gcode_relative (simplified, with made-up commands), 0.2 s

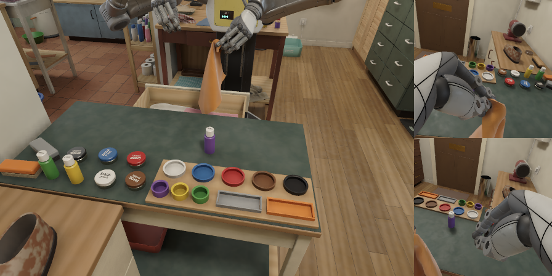R 584 -180 1100, 17 41 -89, 98 -13 13, 0, tips 19 53 131, 27 62 136, 6 53 133, -11 59 131. L 601 -22 1052, 22 -70 -68, -96 -26 -5, 0, tips 19 -52 133, 29 -58 137, 6 -44 131, -11 -51 131. Base. Camera 1506 62 1376, -77 -11 -63, -15 99 0

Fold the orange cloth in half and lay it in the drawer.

T1 G91 G1 X-4.1 Y-8.3 Z-17.3 A7.0 B-0.3 C-0.9 S5.7
T1 M100 (thumb) -0.7 0.0 -0.1
T1 M100 (index) -1.8 -3.1 -0.9
T1 M100 (middle) -0.4 1.1 -0.2
T1 M100 (ring) 0.0 1.0 -0.1
T2 G91 G1 X4.9 Y-4.3 Z12.4 A4.9 B0.6 C4.7 S0.0
